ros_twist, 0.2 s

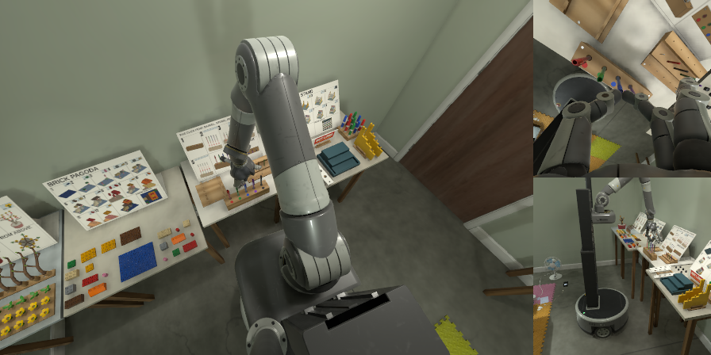R 533 59 956, 10 -3 -99, 66 -74 9, 0, tips 0 -13 175, 30 102 174, 0 10 178, -30 102 174. Base. Head -20 58. Camera 5 133 1816, 50 -18 -85, -34 -94 0

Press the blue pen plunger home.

twist: {linear: {x: 0.000, y: 0.000, z: 0.000}, angular: {x: 0.00, y: 0.00, z: 0.00}}
gripper: {position: 0.000}
thumb: {thumb_x: 0.000, thumb_y: 0.000, thumb_z: 0.000}
index: {index_x: 0.000, index_y: 0.000, index_z: 0.000}
middle: {middle_x: 0.000, middle_y: 0.000, middle_z: 0.000}
ring: {ring_x: 0.000, ring_y: 0.000, ring_z: 0.000}
cmd_vel: {linear: {x: 0.000, y: 0.000}, angular: {z: 0.00}}
head: {pan: 0.00, tilt: 0.00}
